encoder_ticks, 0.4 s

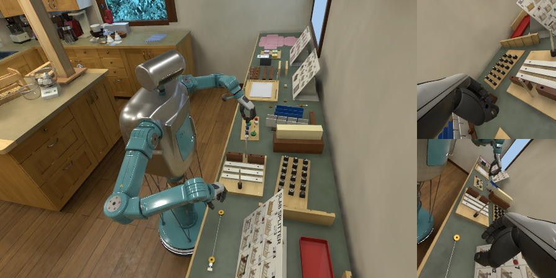R joints 8 75 6 113 104 -78 -43, 374 -359 1073, 0 0 -100, 42 91 0, 32, tips 15 23 125, 21 71 126, 4 70 125. L joints 56 60 -44 133 58 -84 43, 425 224 1089, 1 0 -100, -95 31 0, 12, tips 15 -32 124, 22 -59 125, 4 -59 126. Torso joints 375. Base. Camera 566 -921 1893, -25 73 -63, 96 25 -9
2143,2897,2120,3336,3237,1162,1560,32,15,23,125,21,71,126,4,70,125,2687,2736,1551,3566,2710,1093,2537,12,15,-32,124,22,-59,125,4,-59,126,375,0,0,2048

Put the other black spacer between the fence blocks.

2142,2896,2121,3336,3237,1162,1559,33,15,23,125,21,71,126,4,70,125,2732,2527,1449,3538,2577,989,2617,0,15,-46,120,20,-53,122,5,-51,122,375,0,0,2048
